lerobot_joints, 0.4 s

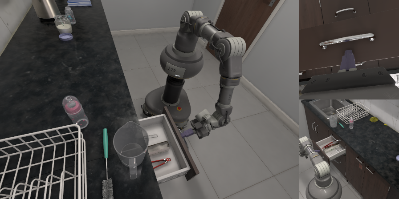R joints -42 81 0 75 -82 66 154, 571 215 81, 64 -64 -42, 71 71 0, 0. Torso joints 32. Camera 977 167 759, -61 -25 -76, -45 89 8
{"j1.pos": -41.6, "j2.pos": 80.7, "j3.pos": 0.4, "j4.pos": 75.5, "j5.pos": -82.4, "j6.pos": 66.2, "j7.pos": 153.8, "grip.pos": 0, "t1.pos": 32.5}

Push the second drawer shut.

{"j1.pos": -36.7, "j2.pos": 81.8, "j3.pos": -0.9, "j4.pos": 73.4, "j5.pos": -85.8, "j6.pos": 63.3, "j7.pos": 152.4, "grip.pos": 2, "t1.pos": 35.7}
